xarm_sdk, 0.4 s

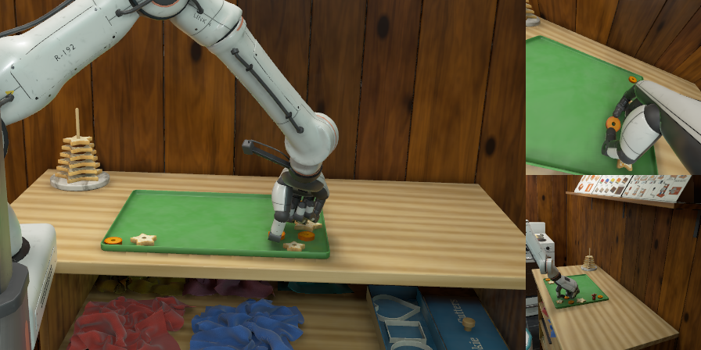R 420 -530 7, 4 22 -97, 94 -34 -4, 15, tips 24 40 155, 25 89 156, 9 62 92, -14 58 82, -31 59 74. Base. Camera -947 -254 573, 94 -17 -29, -17 -99 3
arm.set_servo_cartesian([419.7, -530.0, 6.8, -177.8, -12.6, 69.8])
arm.set_gripper_position(91)
arm.move_thumb(24.3, 40.0, 154.9)
arm.move_index(24.9, 89.5, 156.0)
arm.move_middle(8.8, 62.3, 92.3)
arm.move_ring(-13.9, 58.4, 82.2)
arm.move_little(-30.6, 58.6, 74.1)
base.move(0.0, 0.0, 0.0)

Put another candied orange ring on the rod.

arm.set_servo_cartesian([430.2, -519.9, 37.1, -177.8, -12.7, 69.8])
arm.set_gripper_position(0)
arm.move_thumb(25.3, 47.9, 152.3)
arm.move_index(25.9, 83.0, 154.0)
arm.move_middle(8.8, 63.3, 89.3)
arm.move_ring(-14.9, 60.4, 80.3)
arm.move_little(-30.6, 59.6, 72.1)
base.move(-0.2, 0.0, 0.0)
